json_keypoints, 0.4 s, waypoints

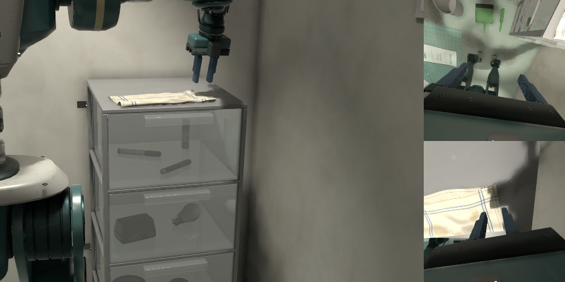R 554 -565 271, 19 8 -98, 17 -98 -4, 33. L 347 -65 467, 0 0 -100, 0 -100 0, 110. Camera -919 -105 564, 91 -30 -29, -31 -95 4
{"right": {"points": [531.4, -573.9, 388.6, 549.9, -538.7, 272.4, 558.8, -590.4, 270.0]}, "left": {"points": [346.7, -64.9, 586.9, 346.8, -130.0, 467.0, 346.6, 0.0, 466.9]}}

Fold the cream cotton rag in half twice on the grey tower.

{"right": {"points": [525.7, -578.2, 389.6, 545.8, -539.0, 274.9, 550.7, -591.0, 270.0]}, "left": {"points": [346.6, -64.9, 587.0, 346.8, -130.1, 467.0, 346.6, -0.1, 466.9]}}
